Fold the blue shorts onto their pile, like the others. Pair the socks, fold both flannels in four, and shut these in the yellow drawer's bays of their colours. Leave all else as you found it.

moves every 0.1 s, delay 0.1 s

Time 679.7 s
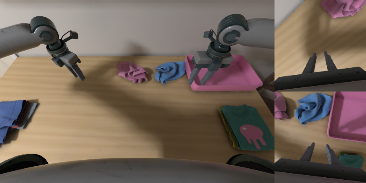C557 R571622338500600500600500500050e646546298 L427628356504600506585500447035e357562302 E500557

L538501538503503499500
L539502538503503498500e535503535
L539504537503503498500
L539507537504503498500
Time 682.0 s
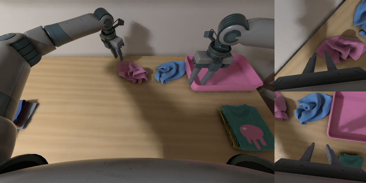C557 R571622338500600500600500500050e646546298 L470637399512598516579500438035e398570332 E500557

L500502500
L501506501e505501502
L502512502
L502516503
L503518503
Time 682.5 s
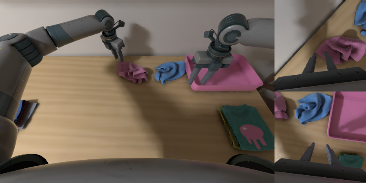C557 R571622338500600500600500500050e646546298 L471641400512598515579500438035e399571333 E500557

L503518503
L502517502500500500500
L502515502
L501512501
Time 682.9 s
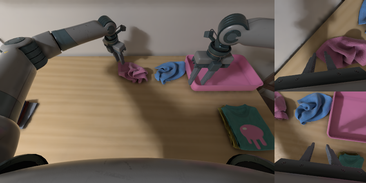C557 R571622338500600500600500500050e646546298 L472648401512598515579500438035e402575333 E500557

L501508501
L501504500
L500501500
hold
